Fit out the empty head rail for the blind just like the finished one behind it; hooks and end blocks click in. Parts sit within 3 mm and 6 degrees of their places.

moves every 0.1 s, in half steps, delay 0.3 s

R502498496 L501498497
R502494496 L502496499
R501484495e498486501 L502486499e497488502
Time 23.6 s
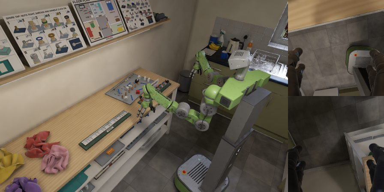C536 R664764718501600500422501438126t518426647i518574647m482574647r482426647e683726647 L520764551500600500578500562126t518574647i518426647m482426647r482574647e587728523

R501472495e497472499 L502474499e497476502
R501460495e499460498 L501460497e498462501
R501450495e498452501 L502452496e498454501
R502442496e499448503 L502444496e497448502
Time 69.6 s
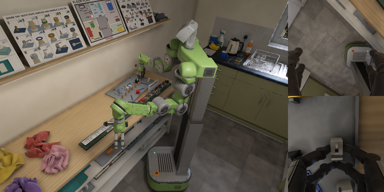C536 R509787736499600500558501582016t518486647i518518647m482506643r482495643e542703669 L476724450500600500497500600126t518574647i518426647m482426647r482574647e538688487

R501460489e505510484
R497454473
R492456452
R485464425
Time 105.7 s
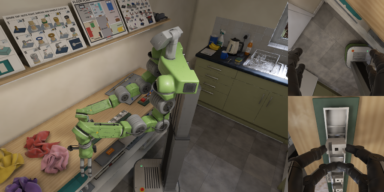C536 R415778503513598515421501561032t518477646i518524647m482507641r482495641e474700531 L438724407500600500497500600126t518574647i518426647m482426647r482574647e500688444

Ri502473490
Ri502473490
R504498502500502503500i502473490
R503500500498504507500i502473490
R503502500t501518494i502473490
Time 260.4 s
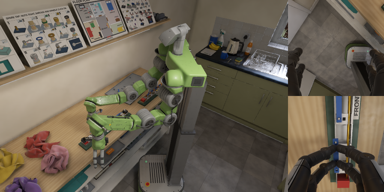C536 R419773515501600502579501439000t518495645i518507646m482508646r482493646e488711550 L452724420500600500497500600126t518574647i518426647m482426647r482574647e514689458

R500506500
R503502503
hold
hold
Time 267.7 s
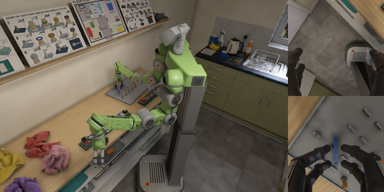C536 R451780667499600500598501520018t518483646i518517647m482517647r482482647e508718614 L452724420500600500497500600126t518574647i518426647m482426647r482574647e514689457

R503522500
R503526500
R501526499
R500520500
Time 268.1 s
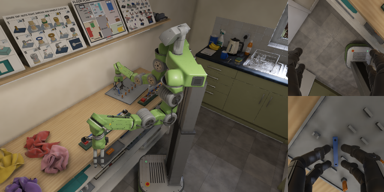C536 R451781667499600500598501520018t518483646i518517647m482517647r482482647e508718614 L452724420500600500497500600126t518574647i518426647m482426647r482574647e514689457

R501512499
R501504499
R501500499501500499500
hold
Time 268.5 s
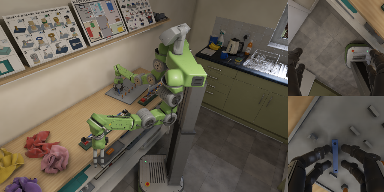C536 R451787667499600500598501520018t518483646i518517647m482517647r482482647e508719614 L452724420500600500497500600126t518574647i518426647m482426647r482574647e514689457

hold
hold
hold
R503498497
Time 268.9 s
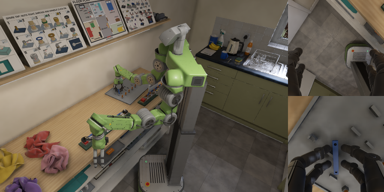C536 R451788667500600501598500520018t518483646i518517647m482517647r482482647e508719614 L452724420500600500497500600126t518574647i518426647m482426647r482574647e514689457

R502498496
R502498496
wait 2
Rt500501500i500498500m500499500r500501500
Rt500505500i500494500m500495500r500505500
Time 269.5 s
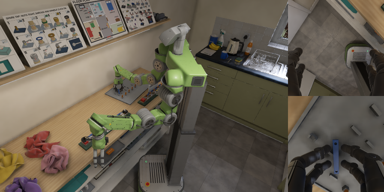C536 R451788667500600501598500520018t518483646i518517647m482517647r482482647e508720614 L452724420500600500497500600126t518574647i518426647m482426647r482574647e514689457

hold
Rt500505500i500494500m500495500r500505500
Rt500505500i500494500m500494500r500505500
Rt500505500i500494500m500495500r500505500
Rt500505500i500494500m500494500r500505500
Rt500505500i500495499m500499499r500500499
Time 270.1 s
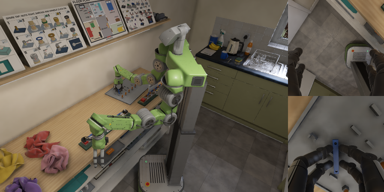C536 R451788667500600501598500520009t518487646i518513647m482514647r482486647e508720614 L452724420500600500497500600126t518574647i518426647m482426647r482574647e514689457

Rt500502498i500494497m500493497r500506497
Rt500504497i500491495m500490495r500509496
hold
Rt500506498i500490496m500491497r500509497
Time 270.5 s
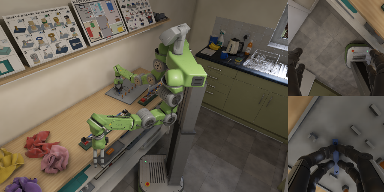C536 R451788667500600501598500520000t518493647i518507648m482510648r482489647e508720614 L452724420500600500497500600126t518574647i518426647m482426647r482574647e513689457

R501496499t500507498i500489495m500490496r500510496
R503490497t500508497i500488494m500488495r500512495
R503476497i500486493m500487494r500513494
R502462496t500509496i500485493m500486494r500514494
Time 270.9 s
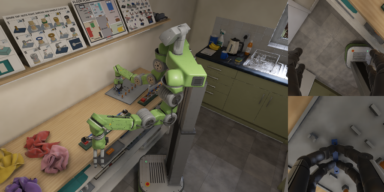C536 R451788667500600501598500520000t518493646i518506646m482507646r482492646e508720614 L452724420500600500497500600126t518574647i518426647m482426647r482574647e513689457

R498456483500504500500t500510495i500484492m500485493r500516493
R496460466500506500500t500511495i500482491m500484492r500517492
R493468439500510500500t500512494i500481490m500483491r500518491
R491478413500516500500i500480489m500482490r500519490
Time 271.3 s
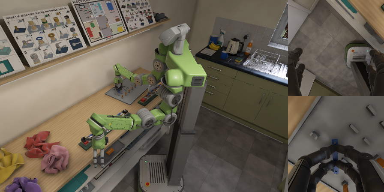C536 R451783666499600501598500520000t518494646i518506647m482506646r482491646e508719613 L452724420500600500497500600126t518574647i518426647m482426647r482574647e513689457

R487488395500518500500m500481490r500520490
R485492386499520499500
R485494383497520500500
R484494385497520500500
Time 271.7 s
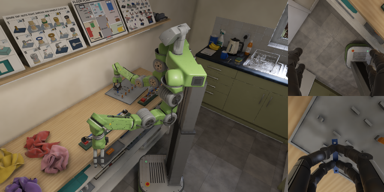C536 R449777654499600501599501513000t518494646i518506647m482506646r482492646e511721606 L452724420500600500497500600126t518574647i518426647m482426647r482574647e513689457

R484496385499522499500
R482496383499522499500
R482496383499520501500
R484494385499520501500
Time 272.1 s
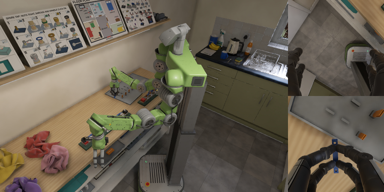C536 R446775633499600502600501500000t518494646i518506647m482506646r482492646e514725595 L452724420500600500497500600126t518574647i518426647m482426647r482574647e513689457

R485494383497522500500
R484496382497520500500
R482496380497520500500
R484496382497520500500
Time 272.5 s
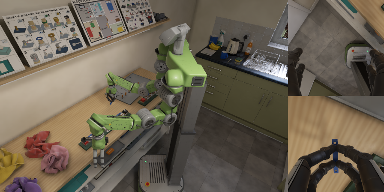C536 R441774604499600502598501482000t518494646i518506647m482506646r482491647e515727586 L452724420500600500497500600126t518574647i518426647m482426647r482574647e513689457

R482496380499520501500
R482496380499520501500
R481496382497522500500
R481496385497522500500
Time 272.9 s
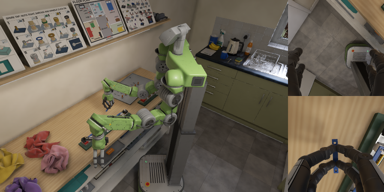C536 R437773579500600502594501467000t518494646i518506647m482506646r482491647e512728578 L452724420500600500497500600126t518574647i518426647m482426647r482574647e514689457

R482494386499520501500
R483494387499520501500
R484498400499518501500
R488502416499514501500
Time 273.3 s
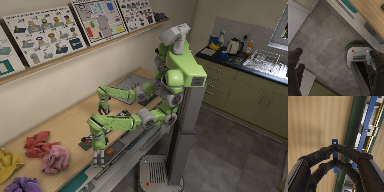C536 R432773553500600502588501452000t518494646i518506647m482506646r482491647e506726569 L452724420500600500497500600126t518574647i518426647m482426647r482574647e514689457

R494508440499510501500
R496512466497506503500
R498512486497504503500
R500508497
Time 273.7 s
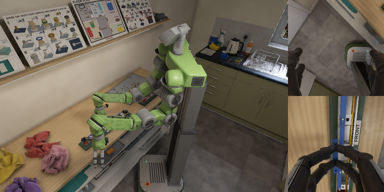C536 R429773532500600502581501442000t518494646i518506647m482506646r482491647e499722558 L452724420500600500497500600126t518574647i518426647m482426647r482574647e514689457

R501506501
hold
hold
hold
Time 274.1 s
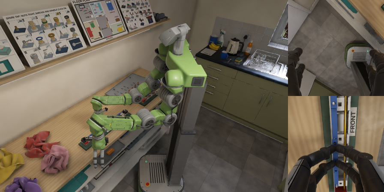C536 R428776525500600502578501438000t518494646i518506647m482506646r482491647e498721556 L452724420500600500497500600126t518574647i518426647m482426647r482574647e514689458

hold
R501498504
R501498507
hold
hold
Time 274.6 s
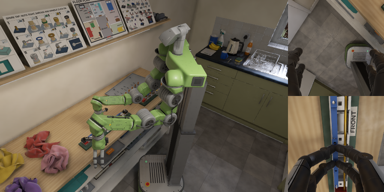C536 R428776525499600501579501438000t518494646i518506647m482506646r482491647e498722556 L452724420500600500497500600126t518574647i518426647m482426647r482574647e514689457

hold
R504498502
hold
R507500502499500501500
R504502502
R503506503
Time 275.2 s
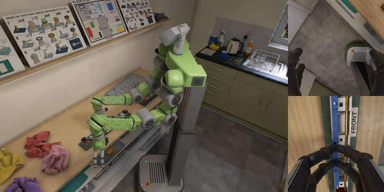C536 R428776525499600501579501438000t518494646i518506647m482506646r482491647e498722556 L452724420500600500497500600126t518574647i518426647m482426647r482574647e514689457

R503508503
R503508503
R503506503
R503506503
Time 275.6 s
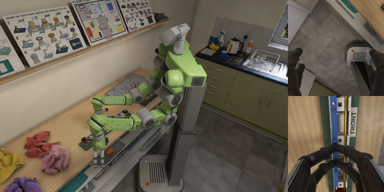C536 R428777525499600501579501438000t518494646i518506647m482506646r482491647e499722557 L452724420500600500497500600126t518574647i518426647m482426647r482574647e514689457

hold
hold
hold
Ri500481490m500482490r500519490
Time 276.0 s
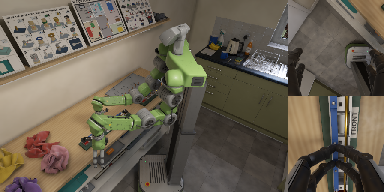C536 R428779525499600501579501438000t518494646i518506647m482506646r482491647e499723557 L452724420500600500497500600126t518574647i518426647m482426647r482574647e514689457

Rt500505496i500489494m500491494r500511494
Rt500495499i500503498m500503498r500499498
Rt500490500i500511500m500510500r500492500
Ri500512501m500512502r500491501
Rt500493502i500509502m500510502
Rt500497501m500504501r500496501
Ri500501500r500499500
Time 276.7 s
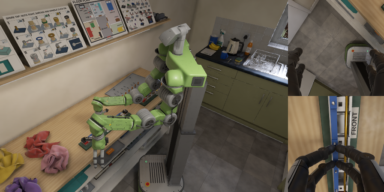C536 R428779525499600501579501438002t518490645i518508645m482508645r482490645e499723557 L452724420500600500497500600126t518574647i518426647m482426647r482574647e514689457

R503496503
R501490501
R503482503
R504470507
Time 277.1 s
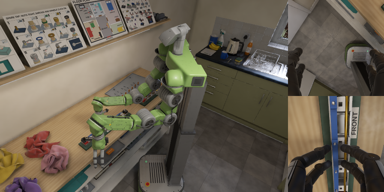C536 R428779526499600501579501438017t518483647i518517647m482517647r482483647e499723557 L452724420500600500497500600126t518574647i518426647m482426647r482574647e514689457

R508462517
R513464537
R519470562500498500500
R527482589
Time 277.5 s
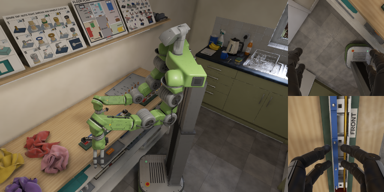C536 R429777526499600501579501438018t518483647i518517647m482517647r482483647e499723557 L452724420500600500497500600126t518574647i518426647m482426647r482574647e514689457

R534492608501498499500
R540500618500496497500
R542502619
R542504619501498499500
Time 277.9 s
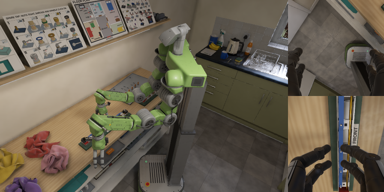C536 R432769538498600500579502439018t518483647i518517647m482517647r482483647e504725563 L452724420500600500497500600126t518574647i518426647m482426647r482574647e514689457

R540506621
R540504621503496497500
R540502621
R542502619501496499500
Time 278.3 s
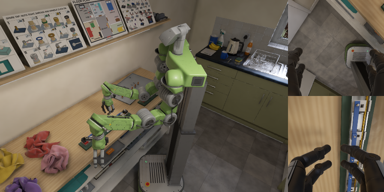C536 R441769563498600500580501440018t518483647i518517647m482517647r482483647e515729574 L452724420500600500497500600126t518574647i518426647m482426647r482574647e514689457

R545504619
R545504619501498499500
R543504618503498497500
R540504621503496497500
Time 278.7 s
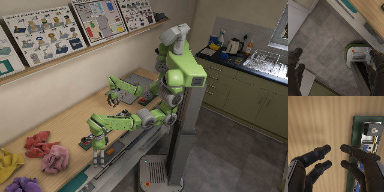C536 R449770588499600500582501442018t518483647i518517647m482517647r482483647e523730581 L452724420500600500497500600126t518574647i518426647m482426647r482574647e513689457

R542504622
R543500624503498500500
R544498622503498500500
R547500619503496500500
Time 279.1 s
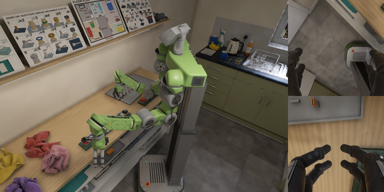C536 R458771610499600500583500444018t518483647i518517647m482517647r482483647e527729586 L452724420500600500497500600126t518574647i518426647m482426647r482574647e513689457

R546504615
R544508609501498499500
R538512595501498499500
R529516573
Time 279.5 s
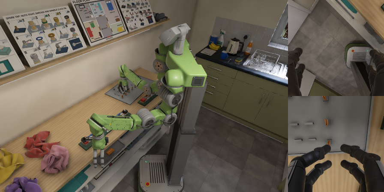C536 R468771639499600500584501446018t518483647i518517647m482517647r482483647e527727593 L452724420500600500497500600126t518574647i518426647m482426647r482574647e513689457

R519516548503498500500
R510514523
R504510504
hold
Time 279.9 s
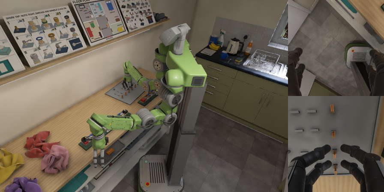C536 R476774659500600500585500447018t518483647i518517647m482517647r482483647e525725602 L452724420500600500497500600126t518574647i518426647m482426647r482574647e513689457

hold
hold
hold
hold
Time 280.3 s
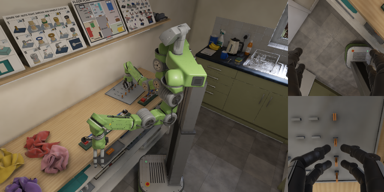C536 R477776662500600501585501447018t518483647i518517647m482517647r482483647e525726603 L452724420500600500497500600126t518574647i518426647m482426647r482574647e513689457

hold
R503500497
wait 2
R501508499
R501518499
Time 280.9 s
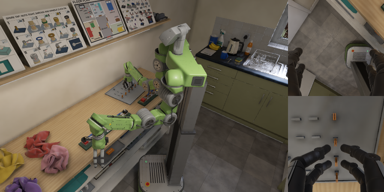C536 R477776662500600501585501447018t518483647i518517647m482517647r482483647e526726603 L452724420500600500497500600126t518574647i518426647m482426647r482574647e513689457

R500528500
R500534503500502500500
R499530501
R500520500
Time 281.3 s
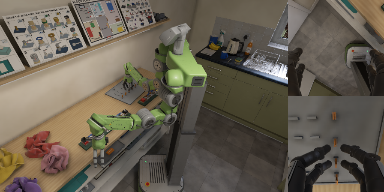C536 R477779662500600501585501447018t518483647i518517647m482517647r482483647e526727603 L452724420500600500497500600126t518574647i518426647m482426647r482574647e513689457

R501508499
hold
hold
hold
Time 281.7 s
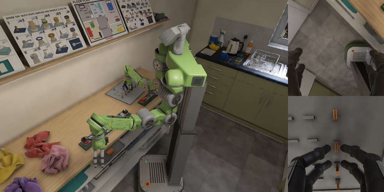C536 R476784662500600501585500447018t518483647i518517647m482517647r482483647e526729603 L452724420500600500497500600126t518574647i518426647m482426647r482574647e513689457

Rt500503500i500497500m500497500r500503500
Rt500505500i500495500m500495500r500505500
Rt500505500m500495500
Rt500505500i500495500m500494500r500505500
Rt500505500i500495500m500494500r500505500
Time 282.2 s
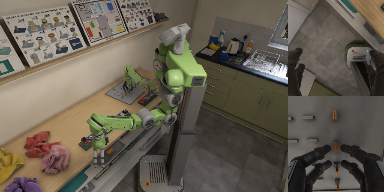C536 R476785662500600501585501447017t518483647i518516646m482517647r482483647e526729603 L452724420500600500497500600126t518574647i518426647m482426647r482574647e513689457

Rt500505500i500495500m500494500r500505500
Rt500505500i500495500m500494500r500505500
Rt500500499i500500499r500505500
Rt500511494i500483492m500485492r500514493
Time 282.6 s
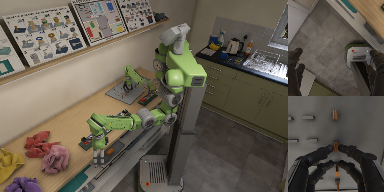C536 R476785662500600501585501447005t518490647i518511647m482510647r482489647e526729603 L452724420500600500497500600126t518574647i518426647m482426647r482574647e513689457

Rt500522487i500469481m500471481r500528482
Rt500530482i500459471m500462470r500538471
Ri500461472
Rm500464472r500536473
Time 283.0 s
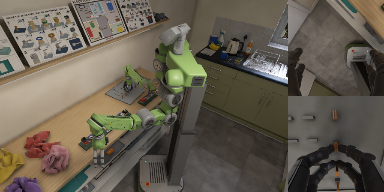C536 R476785662500600501585501447002t518491647i518510647m482506647r482493647e526729603 L452724420500600500497500600126t518574647i518426647m482426647r482574647e513689457

Rt500527483i500460472
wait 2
R503494500
R503484500
R501472499
